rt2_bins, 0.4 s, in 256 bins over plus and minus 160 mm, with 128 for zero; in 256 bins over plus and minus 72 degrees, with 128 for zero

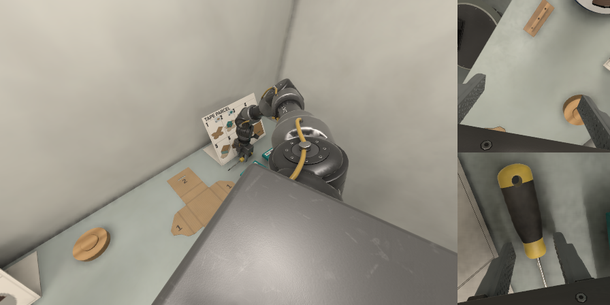R 369 -666 29, 0 1 -100, -97 26 0, 46. L 422 216 301, 0 0 -100, 99 16 0, 110. Base. Head -58 46. Camera 93 -69 751, 37 -59 -72, -85 -53 0

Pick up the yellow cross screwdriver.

0 128 129 121 128 128 128 149 128 128 128 128 128 128 0 128 128 128 128 128
